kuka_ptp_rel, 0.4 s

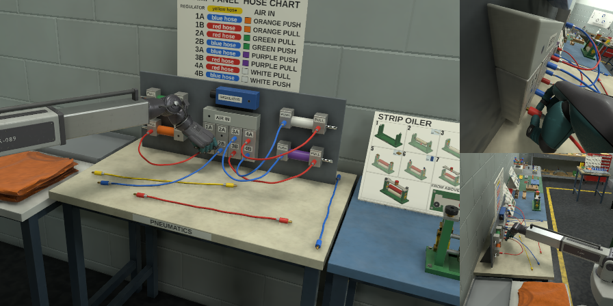R joints 19 89 265 -23 -57 77, 862 -318 61, 37 13 -92, 18 -98 -7, 0, tips 18 36 104, 19 58 103, 7 33 70, -7 29 64, -17 31 56. Torso joints 574. Base. Camera -490 -1200 719, 80 46 -38, 51 -86 4

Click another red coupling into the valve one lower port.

PTP_REL {A1 -0.20, A2 -0.14, A3 5.1, A4 -0.15, A5 0.03, A6 0.27}
